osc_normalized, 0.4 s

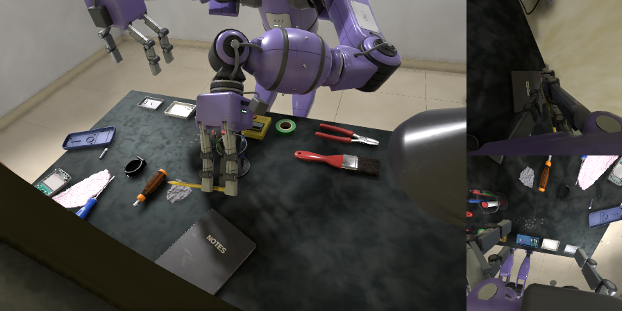R 627 -180 288, 0 0 -100, 0 -100 0, 128. L 824 120 184, 72 17 -67, 69 -17 70, 7. Camera 1075 308 592, -58 -35 -73, -40 91 -12

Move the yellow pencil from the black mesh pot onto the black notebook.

[0.000, 0.000, 0.000, 0.000, 0.000, 0.000, -1.00, 0.192, 0.035, -0.347, -0.169, 0.112, 0.387, 0.89]
